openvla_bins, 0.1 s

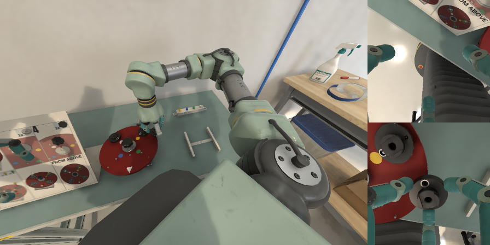R -123 33 528, -1 67 74, 100 -1 1, 44, tips 0 -30 146, 26 15 146, -26 15 146. L -417 130 281, 0 68 73, 16 -72 67, 94, tips 0 55 147, 48 -27 147, -48 -27 146. Base. Camera 535, 0 -68 -73

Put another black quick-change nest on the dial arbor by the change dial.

122 140 118 128 120 119 52 128 128 128 128 128 128 128 128 128 128 128 128 128 128 128 169 128 128 128 128 128 128 128 128 128 128 128 128
